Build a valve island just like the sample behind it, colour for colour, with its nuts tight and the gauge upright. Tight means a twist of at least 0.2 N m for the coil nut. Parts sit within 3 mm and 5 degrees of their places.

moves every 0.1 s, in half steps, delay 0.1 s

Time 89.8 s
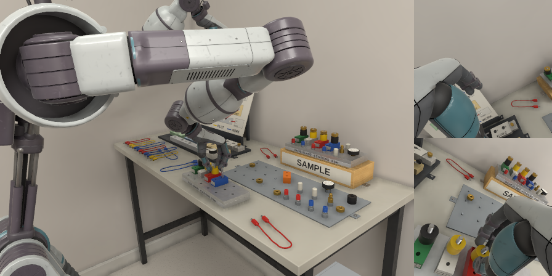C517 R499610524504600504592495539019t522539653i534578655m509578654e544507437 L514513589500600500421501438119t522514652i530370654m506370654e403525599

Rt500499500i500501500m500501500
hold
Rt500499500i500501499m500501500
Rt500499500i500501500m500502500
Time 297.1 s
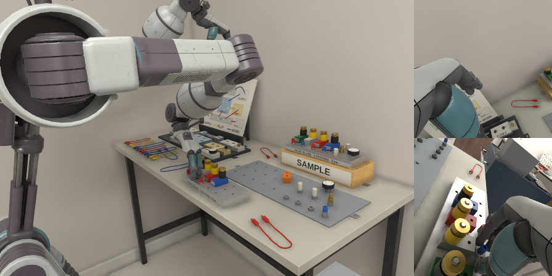C517 R479618529499600492530493405019t521539653i534578655m509578655e523513479 L514513589501600500421501438119t522514652i530370654m506370654e403525599

R500500500m500499500
R500496500t500500501i500499500
R500486500
R500470500t500501500i500499500
R500444500
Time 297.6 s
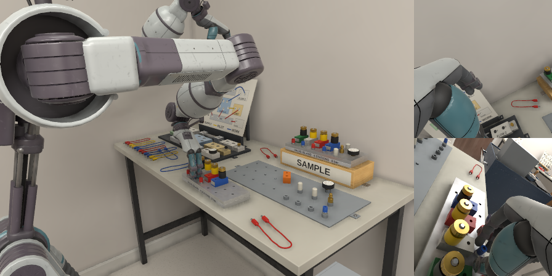C517 R479616529499600492530493405018t521539654i534577655m509577655e523512478 L514513589500600500421501438119t522514652i530370654m506370654e403525599

R504424496e509446487
R519424487
R540442471
R565470453498500502500
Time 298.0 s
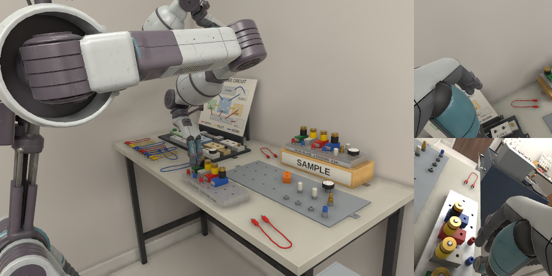C517 R482601527499600493530493405017t521540653i534576655m509577655e527500473 L513513589501600500421501438119t522514652i530370654m506370654e403525599

R586490440
R597500433498498502500
R599500429e544480411
R599498429e540478409
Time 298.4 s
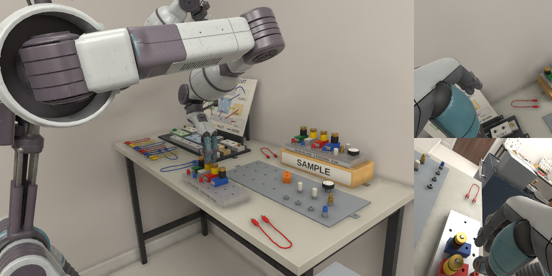C517 R497599516498600492530493405017t521540653i534576655m509577655e535498459 L514513589501600500421501438119t522514652i530370654m506370654e403525599

R597500429500498500500e536482409
R597502429e532488410
R599500429e526486410
R601498429
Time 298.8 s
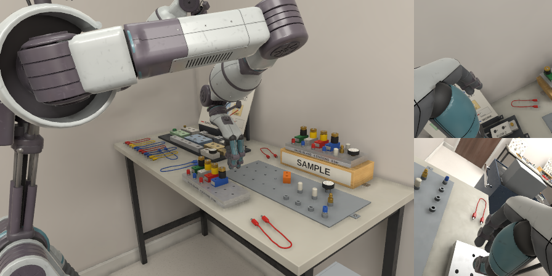C517 R518598501497600493532494405017t521540653i534576655m509577655e543494440 L513513589501600500421501438119t522514652i530370654m506370654e403525599

R599500429500498500500
R599500429
R599500429498498500500e510490421
R599500429e507490425
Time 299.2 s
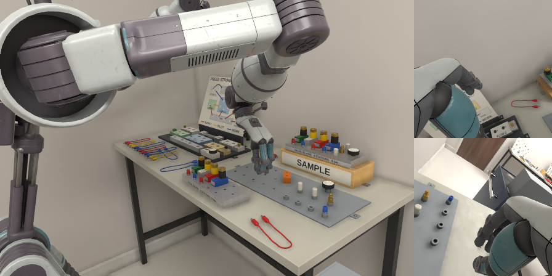C517 R542598484496600493533494406017t521540653i534576655m509577655e548491416 L514513589501600500421501438119t522514652i530370654m506370654e403525599

R599504431e503494428
R599514431500498498500e501502434
R597530429e502512444
R589552433500498500500e503526456
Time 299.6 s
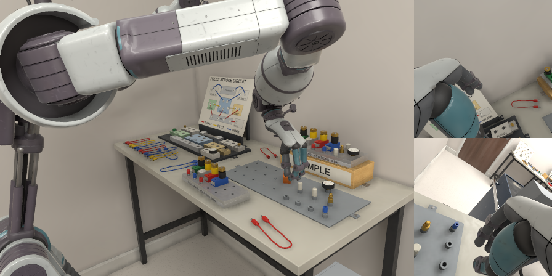C517 R564600469495600492534494406017t521540653i534576655m509577655e548492401 L514512589501600500421501438119t522514652i530370654m506370654e403525599

R580560444e502530470
R559550462500498498500e501526482
R534536473e501528484
R513518489e501528486
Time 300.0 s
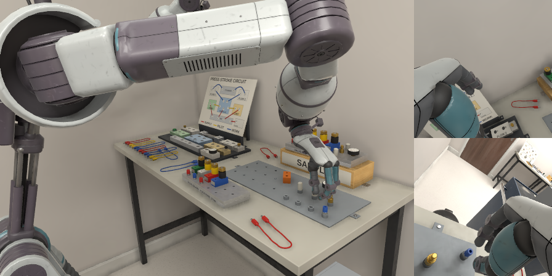C517 R579611458494599492535494406017t521540653i534576655m509577655e549498396 L514513589500600500421501438119t522514652i530370654m506370654e403525599

Re501520488
hold
R500504500
R502500502
